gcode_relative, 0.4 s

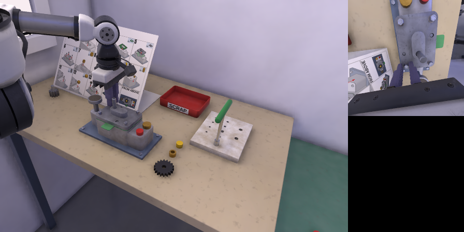R 622 117 100, 1 0 -100, -99 -12 -1, 17. Base. Camera 124 -335 517, 74 34 -58, 46 -88 7

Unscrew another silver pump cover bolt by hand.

G91 G1 X0.4 Y-0.9 Z0.1 A0.0 B0.1 C-45.1 S16.9
